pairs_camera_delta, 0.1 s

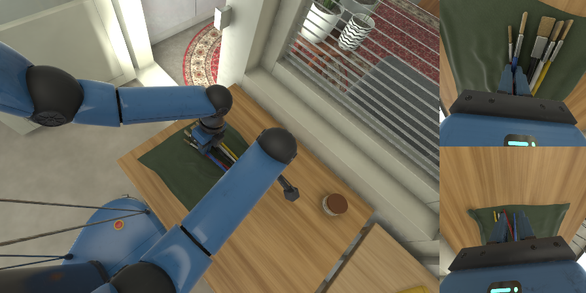R 84 97 617, -10 43 90, -61 69 -40, 25. L -49 6 716, -19 51 84, 69 -54 49, 10. Base. Camera 679, 9 -43 -90

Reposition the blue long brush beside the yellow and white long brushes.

L: position x=+0 y=-2 z=-3 grip=-10
